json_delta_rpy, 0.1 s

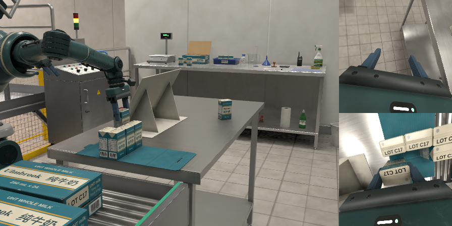R 259 -539 126, 3 -17 -98, -98 -18 0, 63. L 488 169 230, 63 -11 -77, -17 -99 0, 78. Base. Camera -814 -1497 471, 81 55 -23, 56 -83 0

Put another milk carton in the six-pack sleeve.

{"right": {"position": {"x": 0.9, "y": -0.6, "z": -8.7}, "grip": 0.54}}
